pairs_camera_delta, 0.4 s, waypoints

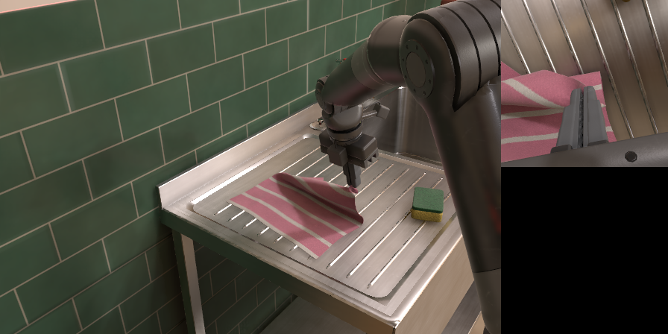R 221 28 997, 26 75 61, 67 31 -67, 2. Camera 619, -5 -88 -47

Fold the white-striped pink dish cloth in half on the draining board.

position x=-43 y=+70 z=-26 rotation rx=+1.9 ry=+1.1 rz=-2.3 grip=+2
